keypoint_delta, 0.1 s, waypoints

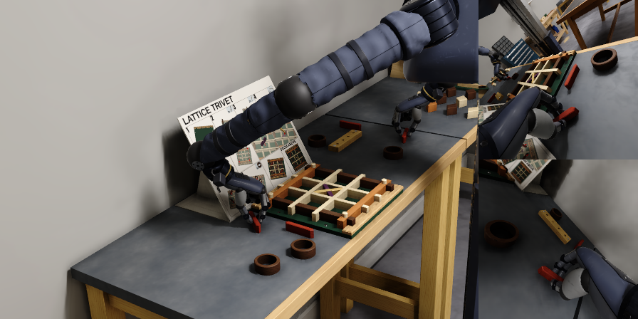R 490 842 2116, -7 100 2, -95 -7 31, 6, tips 15 37 124, 23 58 125, 6 58 125, -10 40 61, -21 40 55. L -12 842 1581, 7 100 2, -97 7 -23, 7, tips 15 -36 124, 24 -58 125, 6 -58 125, -10 -40 60, -21 -40 54. Base. Camera 866, -2 39 92, 100 6 0

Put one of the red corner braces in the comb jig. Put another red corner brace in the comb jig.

R500500501494499500506500496t501519492i498491496m499490495r500501497l500500499 L500499500507500502494501498t501484494i499510497m499508497r500499498l500499498 B500500500
